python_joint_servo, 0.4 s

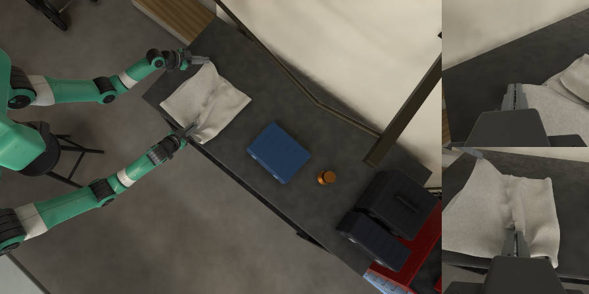R joints -32 30 67 18 -48 -23, 481 164 42, 52 59 -62, 75 -66 0, 3. L joints 30 29 70 18 -44 -21, 554 461 64, 81 22 -54, 27 -96 0, 2. Torso joints 293. Base. Camera 587 -144 1139, 0 19 -98, 100 -6 -1
right.servo_j([-0.554, 0.525, 1.163, 0.317, -0.834, -0.405])
right.gripper.move(0.003)
left.servo_j([0.526, 0.503, 1.214, 0.312, -0.761, -0.374])
left.gripper.move(0.002)
torso.move(0.293)
base.move(0.000, 0.000, 0.000)

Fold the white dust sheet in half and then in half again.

right.servo_j([-0.554, 0.526, 1.163, 0.316, -0.834, -0.404])
right.gripper.move(0.000)
left.servo_j([0.543, 0.515, 1.198, 0.356, -0.779, -0.303])
left.gripper.move(0.000)
